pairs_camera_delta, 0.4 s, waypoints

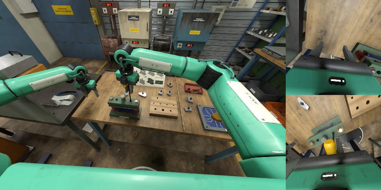R -79 -25 552, 0 70 71, 91 30 -29, 19. L -367 2 686, 0 69 72, 100 -2 2, 68. Base. Head 3 46. Camera 611, 0 -70 -72

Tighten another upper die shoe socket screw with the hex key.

R: position x=+0 y=+0 z=+1 rotation rx=+0.5 ry=+34.1 rz=+35.0 grip=-8 | L: position x=+0 y=+0 z=+0 | base forward=+0 left=+0 turn_left=+0.0 | head pan=+0.1 tilt=+0.0
